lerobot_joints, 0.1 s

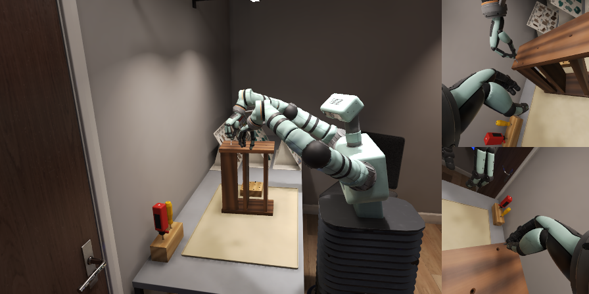R joints 128 34 -79 50 136 -86 28, 616 19 404, 0 0 -100, 71 70 0, 0, tips 13 36 104, 20 42 105, 5 39 105. L joints 126 76 -78 95 136 -82 35, 527 158 408, 4 -3 -100, -76 64 -6, 30, tips 13 -18 104, 18 -60 106, 3 -61 105. Torso joints 190. Base. Camera 362 1444 821, 20 -93 -31, -98 -20 -4
{"right_j1.pos": 128.3, "right_j2.pos": 34.5, "right_j3.pos": -79.1, "right_j4.pos": 50.0, "right_j5.pos": 136.5, "right_j6.pos": -85.8, "right_j7.pos": 27.6, "right_grip.pos": 0, "right_thumb_x.pos": 13.5, "right_thumb_y.pos": 35.9, "right_thumb_z.pos": 103.7, "right_index_x.pos": 19.9, "right_index_y.pos": 42.3, "right_index_z.pos": 105.0, "right_middle_x.pos": 5.4, "right_middle_y.pos": 39.4, "right_middle_z.pos": 105.0, "left_j1.pos": 126.0, "left_j2.pos": 75.6, "left_j3.pos": -77.9, "left_j4.pos": 94.5, "left_j5.pos": 136.3, "left_j6.pos": -82.3, "left_j7.pos": 35.0, "left_grip.pos": 37, "left_thumb_x.pos": 13.2, "left_thumb_y.pos": -18.0, "left_thumb_z.pos": 104.2, "left_index_x.pos": 17.8, "left_index_y.pos": -60.4, "left_index_z.pos": 105.5, "left_middle_x.pos": 3.1, "left_middle_y.pos": -61.0, "left_middle_z.pos": 105.4, "t1.pos": 190.2, "forward.pos": 0.0, "left.pos": 0.0, "turn_left.pos": 0.0}

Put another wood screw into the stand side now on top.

{"right_j1.pos": 128.2, "right_j2.pos": 34.7, "right_j3.pos": -79.0, "right_j4.pos": 50.5, "right_j5.pos": 136.3, "right_j6.pos": -85.6, "right_j7.pos": 27.7, "right_grip.pos": 0, "right_thumb_x.pos": 12.7, "right_thumb_y.pos": 37.8, "right_thumb_z.pos": 103.5, "right_index_x.pos": 19.5, "right_index_y.pos": 41.4, "right_index_z.pos": 104.6, "right_middle_x.pos": 5.3, "right_middle_y.pos": 39.0, "right_middle_z.pos": 104.6, "left_j1.pos": 126.0, "left_j2.pos": 75.5, "left_j3.pos": -77.9, "left_j4.pos": 94.5, "left_j5.pos": 136.3, "left_j6.pos": -82.3, "left_j7.pos": 34.9, "left_grip.pos": 37, "left_thumb_x.pos": 13.1, "left_thumb_y.pos": -18.1, "left_thumb_z.pos": 104.2, "left_index_x.pos": 17.8, "left_index_y.pos": -61.2, "left_index_z.pos": 105.3, "left_middle_x.pos": 3.1, "left_middle_y.pos": -61.0, "left_middle_z.pos": 105.3, "t1.pos": 190.2, "forward.pos": -0.1, "left.pos": 0.0, "turn_left.pos": 0.0}
